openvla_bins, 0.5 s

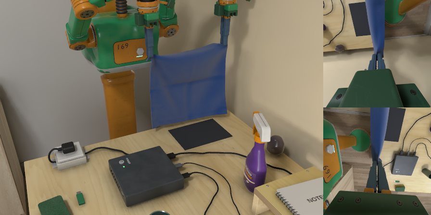R -40 -184 1079, 2 88 48, 41 43 -80, 3. L 229 -244 1180, 2 87 49, -41 -44 80, 3. Camera 1420, -2 -87 -49

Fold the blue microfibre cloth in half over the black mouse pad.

128 128 128 128 128 128 12 128 128 128 128 128 128 12
